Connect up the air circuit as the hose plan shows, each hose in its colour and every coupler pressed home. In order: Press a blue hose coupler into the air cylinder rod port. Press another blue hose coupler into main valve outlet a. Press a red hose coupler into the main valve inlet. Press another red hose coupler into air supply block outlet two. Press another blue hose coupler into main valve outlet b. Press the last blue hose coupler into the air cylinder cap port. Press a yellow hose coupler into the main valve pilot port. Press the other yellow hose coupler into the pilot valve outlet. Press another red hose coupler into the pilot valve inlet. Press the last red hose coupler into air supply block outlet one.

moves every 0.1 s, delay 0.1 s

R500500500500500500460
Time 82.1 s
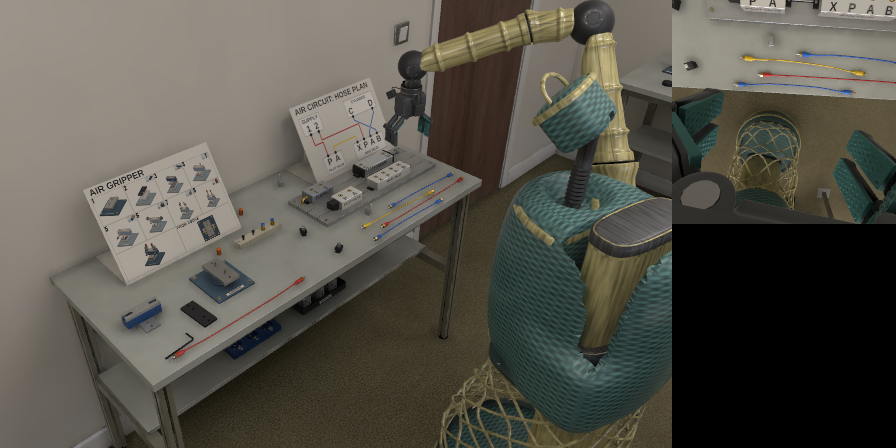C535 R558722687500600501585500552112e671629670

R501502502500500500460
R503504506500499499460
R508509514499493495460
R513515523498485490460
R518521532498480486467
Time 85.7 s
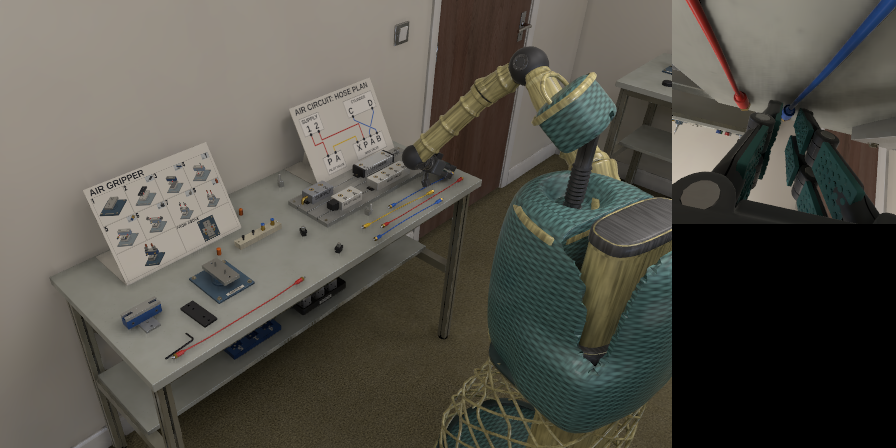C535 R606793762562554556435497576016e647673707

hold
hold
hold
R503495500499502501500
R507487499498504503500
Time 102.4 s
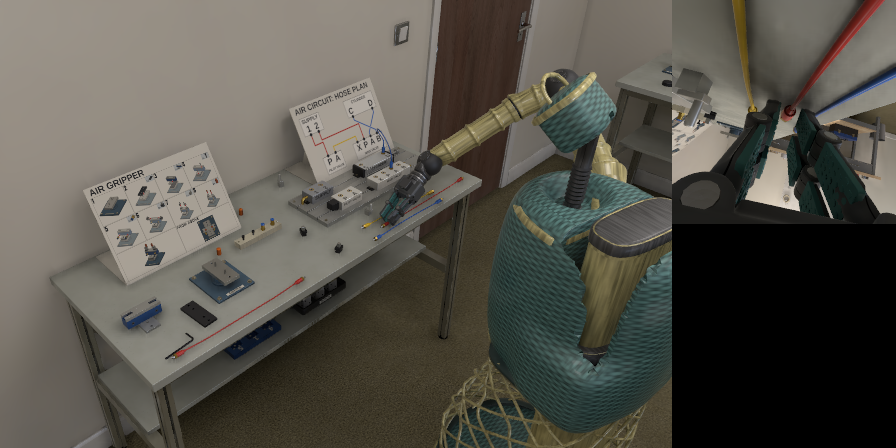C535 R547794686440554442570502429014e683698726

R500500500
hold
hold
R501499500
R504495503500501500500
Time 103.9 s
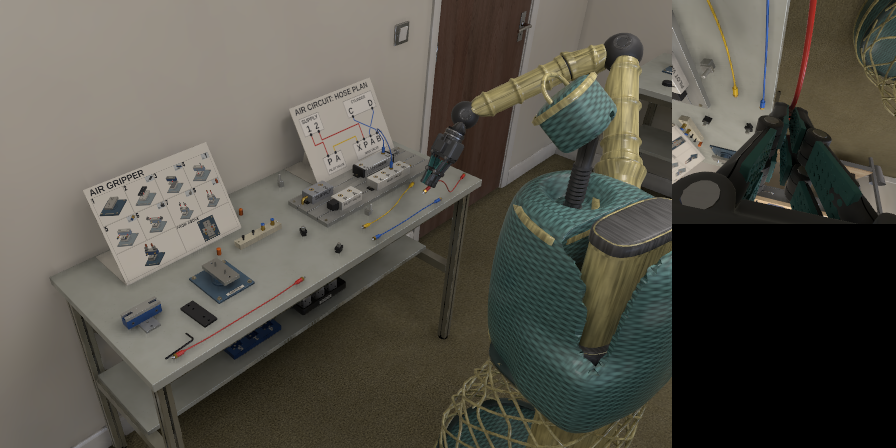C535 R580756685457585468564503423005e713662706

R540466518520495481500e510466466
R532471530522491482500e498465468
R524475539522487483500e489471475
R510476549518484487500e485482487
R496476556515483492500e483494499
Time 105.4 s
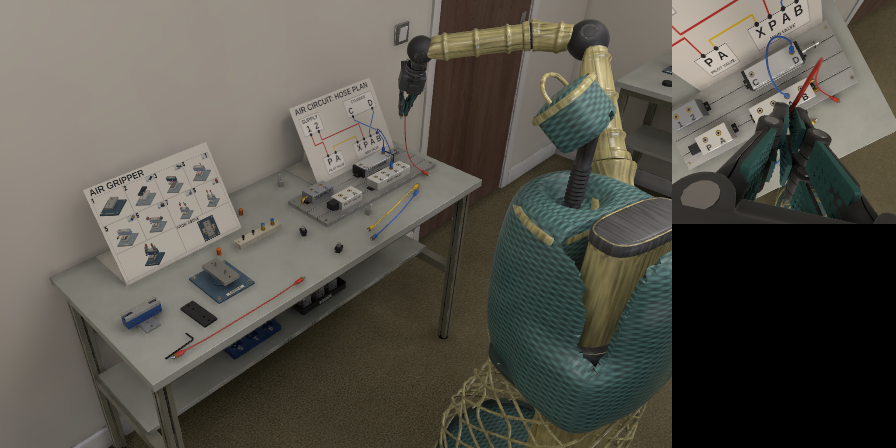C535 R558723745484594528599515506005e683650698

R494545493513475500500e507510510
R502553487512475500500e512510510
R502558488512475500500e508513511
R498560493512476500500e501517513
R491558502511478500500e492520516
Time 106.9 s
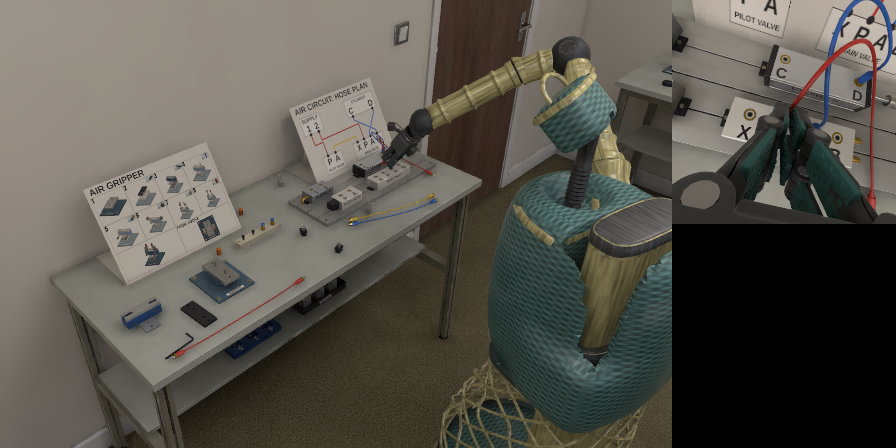C535 R550772745459582541572501570005e677667711

hold
hold
hold
hold
hold
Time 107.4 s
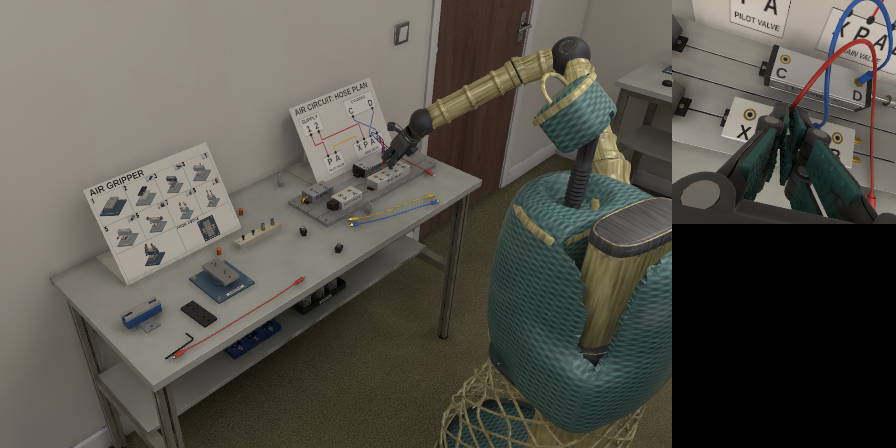C535 R550772745459582541572501570005e677667711

hold
hold
hold
hold
hold
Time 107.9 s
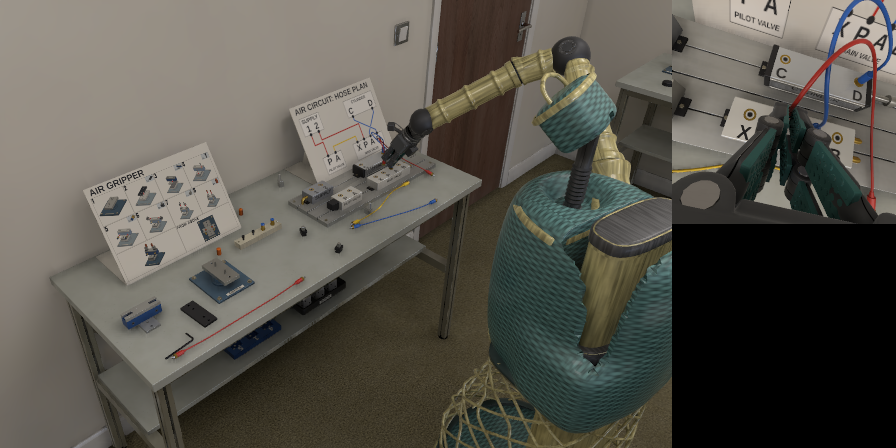C535 R550772745459582541572501570005e677667711

hold
hold
hold
hold
hold
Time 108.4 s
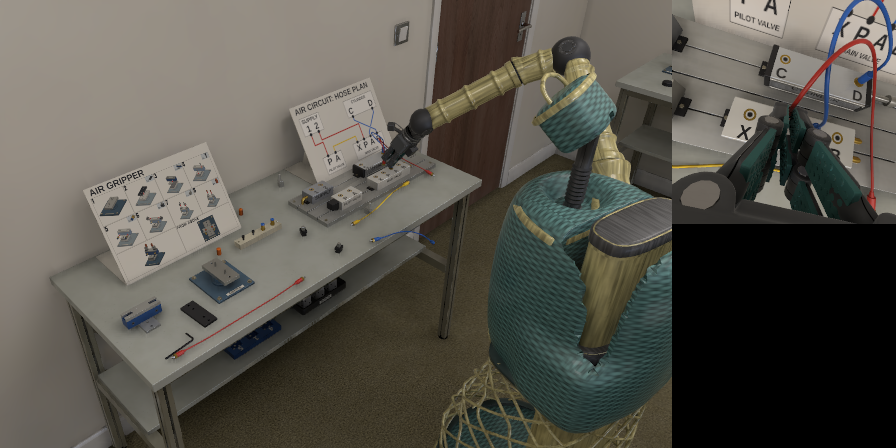C535 R550772745459582541572501570005e677667711

hold
hold
hold
hold
hold
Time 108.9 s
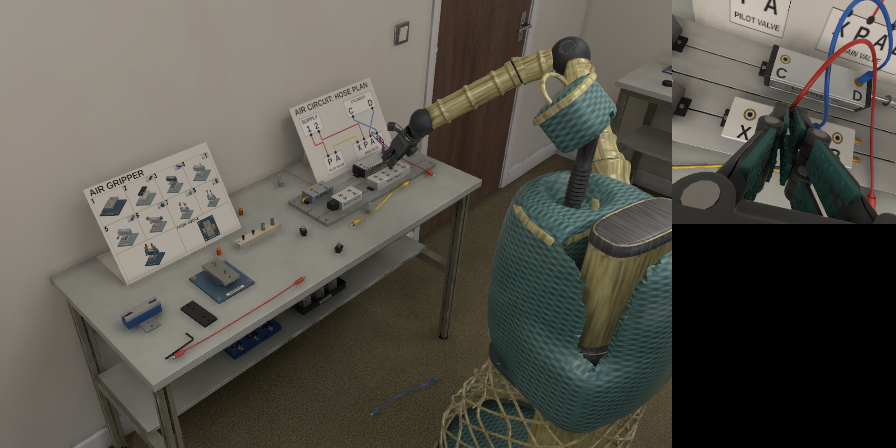C535 R550772745459582541572501570005e677667711

hold
hold
hold
hold
hold
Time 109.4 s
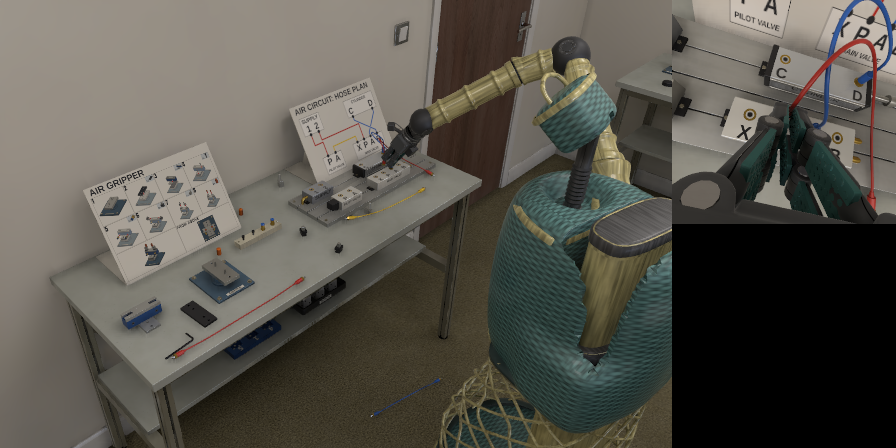C535 R550772745459582541572501570005e677667711

hold
hold
hold
hold
hold
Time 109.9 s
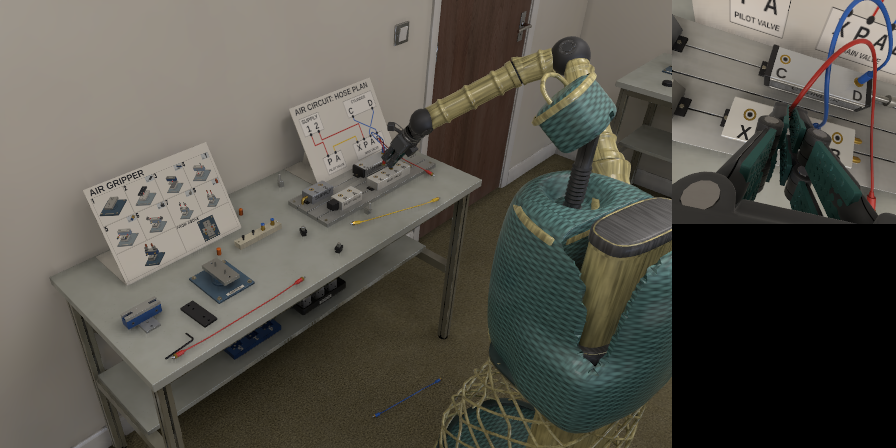C535 R550772745459582541572501570005e677667711

hold
R500504500501500500500
R500508499
R499511499501500501500
R499510500
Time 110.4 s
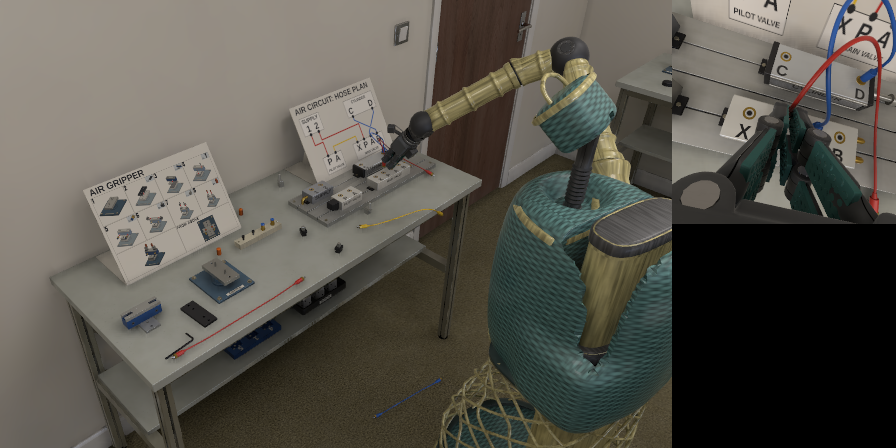C535 R550775745459581541572500570005e677667711

R500509500
R500507500
R500506499
R500506499
R500509499
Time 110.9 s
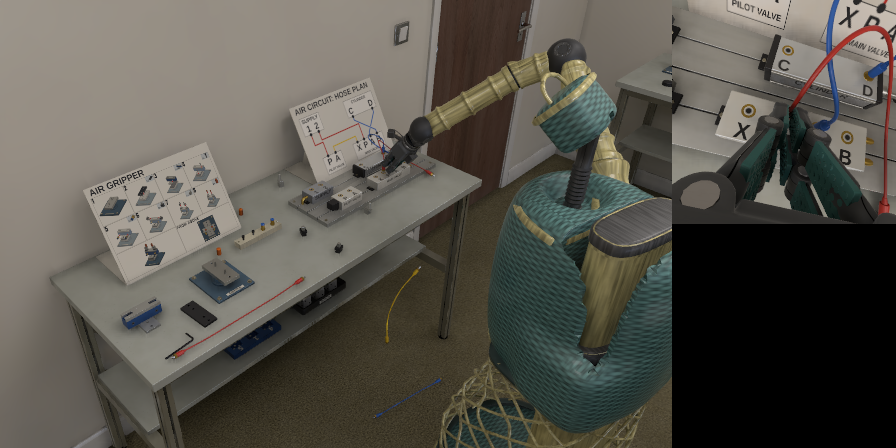C535 R550779745458581542572500570005e675669712

R500511500
R500513500e498508505
R500514500e498509505
R501514500
R500509500
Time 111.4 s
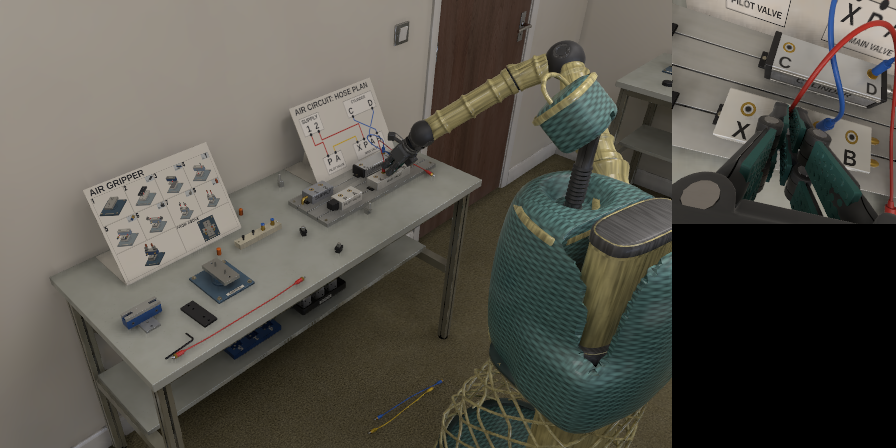C535 R550781745457579543572501570005e675670713

R500504500
R500499500
R500498500
hold
hold
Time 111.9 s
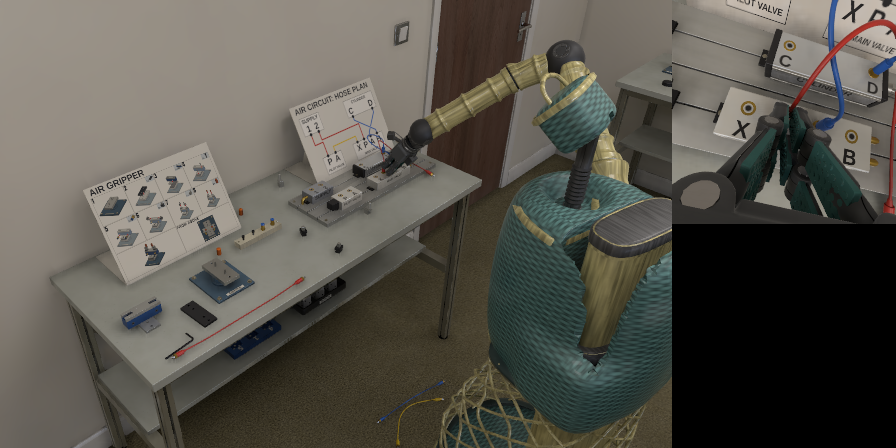C535 R550781745459581541571501570005e675670712

hold
hold
hold
hold
hold
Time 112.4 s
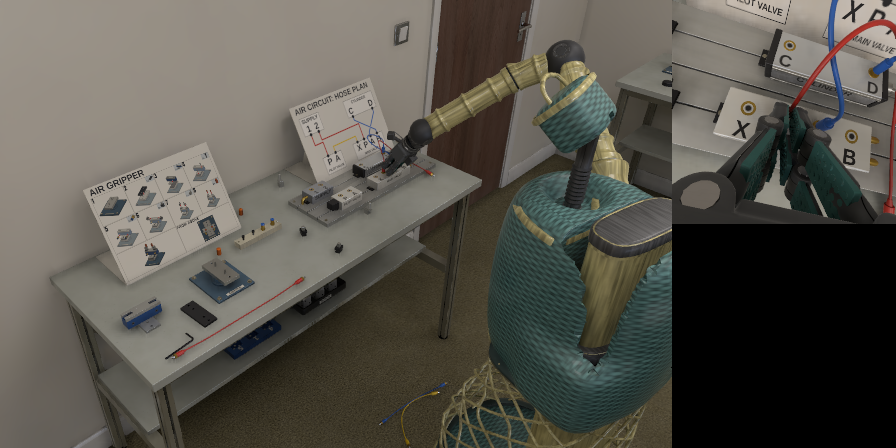C535 R550781745459581541571501570005e675670712

hold
hold
hold
hold
hold
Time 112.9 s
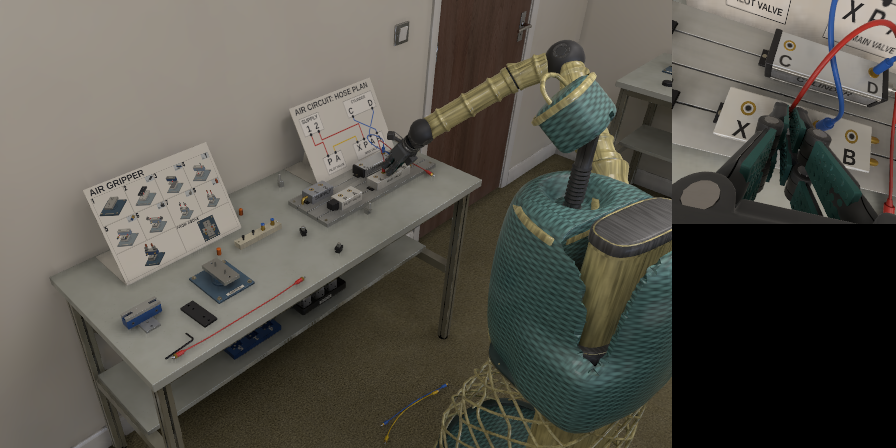C535 R550781745459581541571501570005e675670712

hold
hold
hold
hold
hold
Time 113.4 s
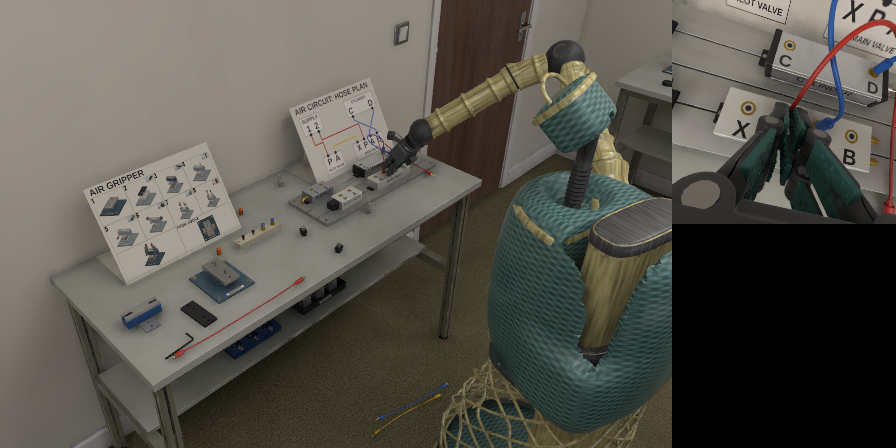C535 R550781745459581541571501570005e675670712

hold
hold
hold
hold
hold
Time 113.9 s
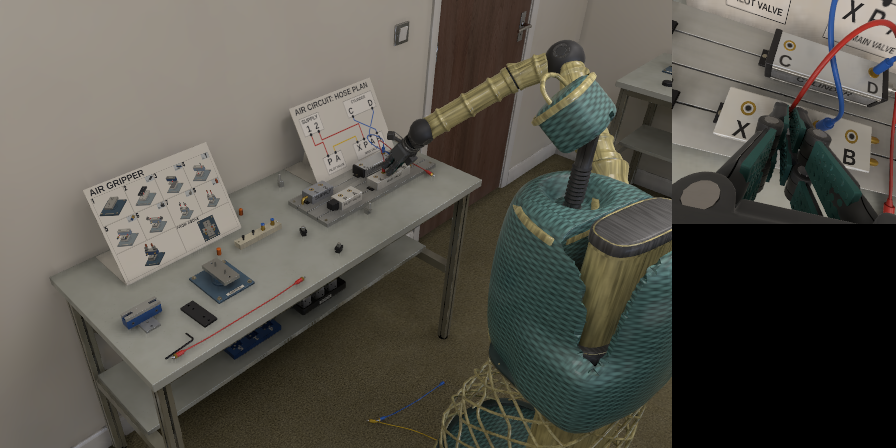C535 R550781745459581541571501570005e675670712

hold
hold
hold
hold
hold
